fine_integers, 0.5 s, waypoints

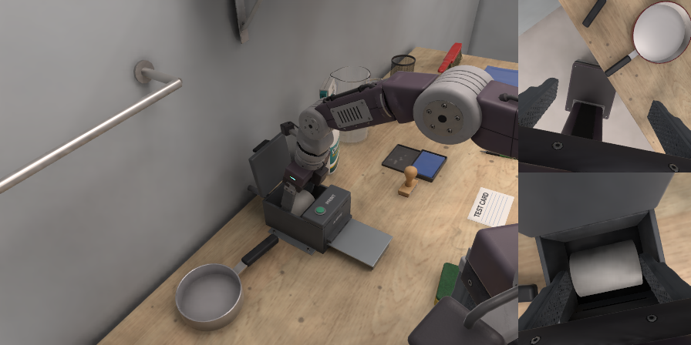R 458 -626 72, 19 -19 -96, -71 -71 0, 84. L 407 -19 420, 0 0 -100, 0 -100 0, 110. Camera 547 61 740, -1 -77 -64, -99 10 -11
45795,-62565,7186,27831,-11509,3870,8411,40712,-1949,42025,-31390,-20,18,11000

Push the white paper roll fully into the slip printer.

45175,-62022,12135,27834,-11509,3860,8411,40697,-1922,42031,-31387,-20,23,11000
